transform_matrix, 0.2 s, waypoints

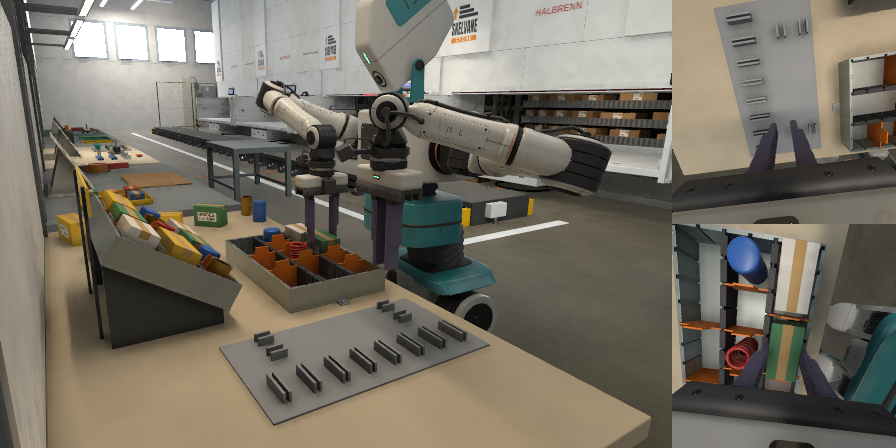R 295 -22 918, 0 0 -100, -99 -12 0, 53. L 337 372 987, 0 0 -100, 12 -99 0, 24. Base. Camera 747 1058 1259, -40 -88 -25, -91 41 1
right matrix: 0.119 -0.993 0.000 0.295 -0.993 -0.119 0.001 -0.022 -0.001 0.000 -1.000 0.918; gripper: 0.053
left matrix: 0.993 0.120 0.000 0.337 0.120 -0.993 0.000 0.372 0.000 0.000 -1.000 0.987; gripper: 0.024
base: 0.000 0.000 0.000

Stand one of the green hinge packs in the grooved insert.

right matrix: 0.119 -0.993 0.001 0.295 -0.993 -0.119 0.002 -0.021 -0.002 -0.001 -1.000 0.911; gripper: 0.044
